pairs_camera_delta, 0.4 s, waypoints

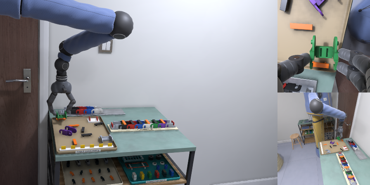R -437 102 1716, -9 95 29, -91 4 -41, 52, tips 0 -37 176, 15 37 178, -15 37 178. Base. Camera 717, 10 -95 -29

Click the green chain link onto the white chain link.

position x=+67 y=-17 z=+71 rotation rx=+3.4 ry=-24.3 rz=-9.1 grip=-15 thumb thumb_x=+0 thumb_y=+12 thumb_z=-3 index index_x=+0 index_y=-10 index_z=-2 middle middle_x=+0 middle_y=-10 middle_z=-2 | base forward=+0 left=+0 turn_left=+0.0
